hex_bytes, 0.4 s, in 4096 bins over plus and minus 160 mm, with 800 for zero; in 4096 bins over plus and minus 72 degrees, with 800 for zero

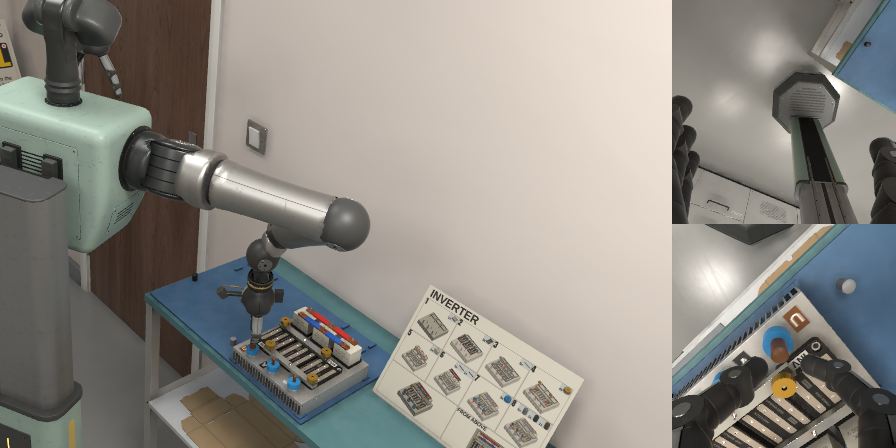R -43 1120 1423, -1 100 9, -15 -9 98, 24, tips 0 -21 145, 23 102 129, 0 20 146, -23 102 129. L -524 692 1795, 0 100 0, 94 0 -33, 126, tips 0 76 145, 23 -74 147, 0 -74 147, -23 -74 147. Base. Camera 1239, 7 49 87, 99 -14 0

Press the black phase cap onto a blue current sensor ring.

8DDA5C7D3800800800C7A8007E98018008008008008188018008008007FF8047FF800800800000800800800800800800800800800800800800800800800
